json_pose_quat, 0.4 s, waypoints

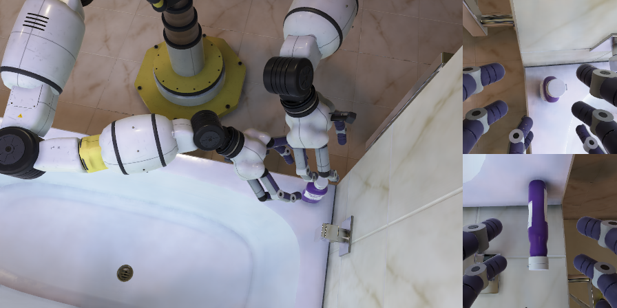R 826 -218 581, 64 43 -64, -55 83 1, 100, tips 29 -63 234, 29 63 235, -29 63 235, -29 -63 235. L 870 -141 695, 46 18 -87, 47 -88 7, 96, tips 29 61 235, 29 -60 235, -29 -60 235, -29 61 235. Camera 963 -603 1647, -28 26 -92, 69 73 0
{"right": {"position": [0.826, -0.218, 0.581], "rotation": [0.407, -0.261, 0.866, 0.126], "gripper": 0.100, "thumb": [0.029, -0.063, 0.234], "index": [0.029, 0.063, 0.235], "middle": [-0.029, 0.063, 0.235], "ring": [-0.029, -0.063, 0.235]}, "left": {"position": [0.870, -0.141, 0.695], "rotation": [0.028, -0.935, -0.246, -0.254], "gripper": 0.096, "thumb": [0.029, 0.061, 0.235], "index": [0.029, -0.060, 0.235], "middle": [-0.029, -0.060, 0.235], "ring": [-0.029, 0.061, 0.235]}}

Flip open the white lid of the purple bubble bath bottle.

{"right": {"position": [0.829, -0.212, 0.577], "rotation": [0.419, -0.268, 0.858, 0.129], "thumb": [0.029, -0.062, 0.235]}, "left": {"position": [0.871, -0.143, 0.694], "rotation": [0.024, -0.932, -0.250, -0.260], "index": [0.029, -0.061, 0.235], "middle": [-0.029, -0.061, 0.235]}}
